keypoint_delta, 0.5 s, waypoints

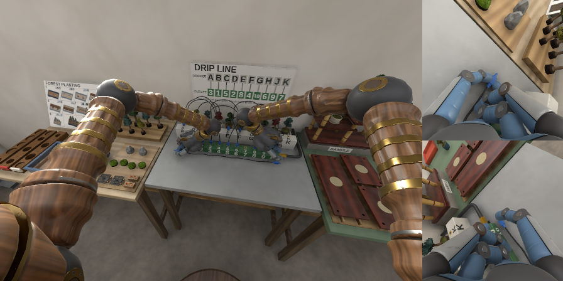R 346 617 557, 69 71 -15, -70 71 11, 0, tips 0 33 126, 22 0 179, 0 -27 67, -22 -1 179. L -189 684 647, -70 70 12, -69 -71 13, 0, tips 0 -33 125, 15 0 177, 0 27 67, -13 0 175. Base. Camera 700, 0 68 73, 100 0 0

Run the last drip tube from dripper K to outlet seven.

R500494493502500509502500508t500501495i500500500m501535459r500500500 L501480483496497492503504492t500499496i491500495m501465459r509500495 B500500500
